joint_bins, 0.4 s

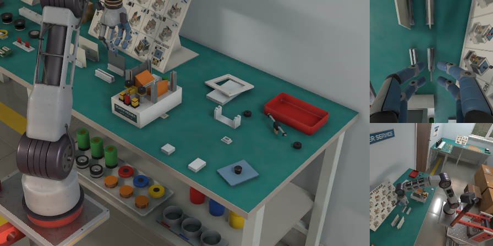R joints -27 26 84 0 70 28, 840 266 106, 0 0 -100, 100 -1 0, 24, tips 18 -20 147, 18 20 147, -18 20 146, -18 -20 146. Torso joints 155. Base. Camera -389 -1053 1100, 62 51 -59, 64 -76 2

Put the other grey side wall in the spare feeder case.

128 128 130 128 125 128 48 128 128 128 128 128 128 128 128 128 128 128 128 128 128 128 128
